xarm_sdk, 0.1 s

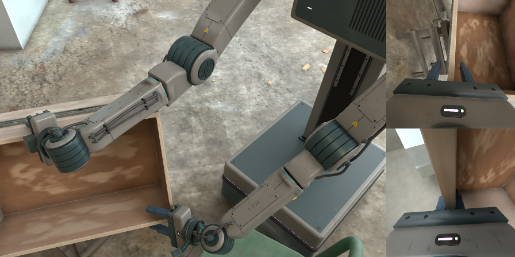R 792 -392 738, 2 -91 -41, 21 41 -89, 15. L 660 -136 463, 29 -91 -31, -21 -37 90, 46. Camera 927 294 1413, -46 -47 -75, -72 70 1
right.set_servo_cartesian([792.4, -391.5, 738.3, -115.0, 11.6, 175.9])
right.set_gripper_position(119)
left.set_servo_cartesian([659.9, -135.8, 463.4, 108.8, -17.6, 11.8])
left.set_gripper_position(355)

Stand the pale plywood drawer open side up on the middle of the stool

right.set_servo_cartesian([794.1, -387.7, 739.5, -118.7, 11.4, 175.6])
right.set_gripper_position(1)
left.set_servo_cartesian([659.7, -137.6, 462.6, 109.0, -17.5, 11.7])
